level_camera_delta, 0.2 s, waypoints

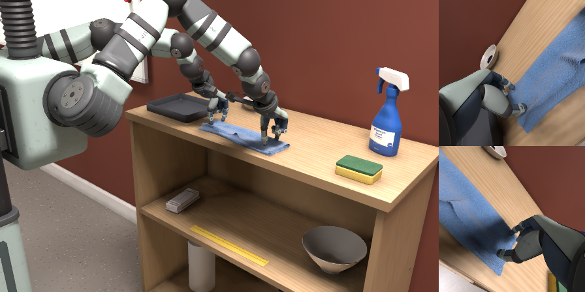R 147 454 1110, -1 100 -1, 70 1 72, 23, tips 12 15 105, 13 64 105, 5 37 62, -8 34 55. L -2 456 1271, -2 100 -2, -69 -3 -72, 23, tips 12 -15 105, 12 -64 105, 6 -37 62, -8 -34 55. Camera 1361, 0 39 92, 100 -1 0

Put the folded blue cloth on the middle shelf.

R499510502500500499501t500500500i500500500m500500500r500500500 L500510501500501499501t500500500i500500500m500500500r500500499
